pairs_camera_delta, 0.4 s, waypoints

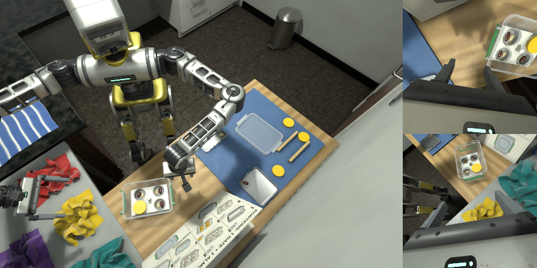R -477 219 748, 70 22 68, 16 88 -45, 110. L -78 165 856, 1 46 89, -99 15 -7, 66. Base. Camera 960, -1 -45 -89

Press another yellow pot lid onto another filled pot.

R: position x=+0 y=+0 z=+0 | L: position x=+81 y=-43 z=+24 rotation rx=+0.2 ry=-0.1 rz=-0.2 | base forward=+0 left=+0 turn_left=+0.0
